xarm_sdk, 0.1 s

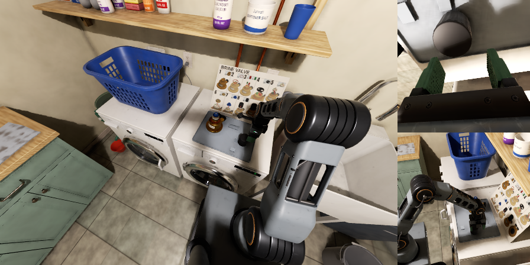R 505 42 90, 0 1 -100, 99 -12 0, 68. Base. Camera 9 189 698, 55 19 -81, 32 -95 0
arm.set_servo_cartesian([504.6, 41.8, 89.8, 179.9, -0.4, 83.0])
arm.set_gripper_position(614)
base.move(0.0, 0.0, 0.0)

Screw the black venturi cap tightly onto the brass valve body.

arm.set_servo_cartesian([504.0, 37.5, 83.8, 179.9, -0.3, 83.0])
